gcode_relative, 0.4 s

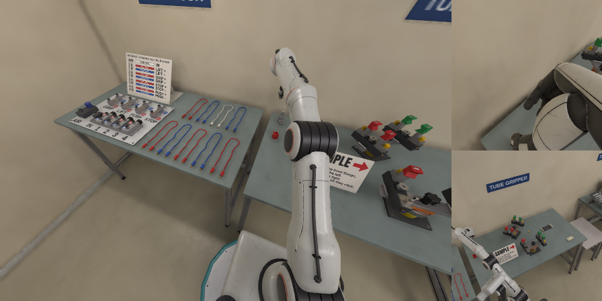R 900 156 189, 40 18 -90, 41 -91 0, 31, tips 21 30 176, 22 103 178, 9 61 106, -14 57 94, -30 55 84. Base. Camera 15 186 643, 61 25 -76, 38 -93 0

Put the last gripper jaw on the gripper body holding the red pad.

G91 G1 X-4.9 Y0.6 Z-58.9 A-0.1 B-0.1 C4.4 S31.3
